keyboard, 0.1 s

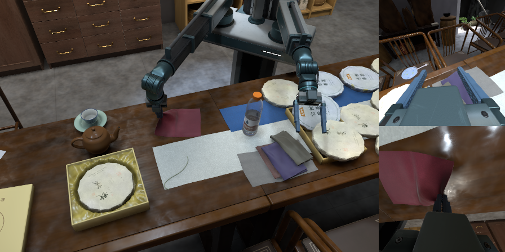R -128 943 955, 2 96 29, -100 1 1, 2. L 430 819 756, -5 44 -90, -100 0 5, 80. Camera 982, 0 73 69, 100 0 0

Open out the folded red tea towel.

R> d8 x2
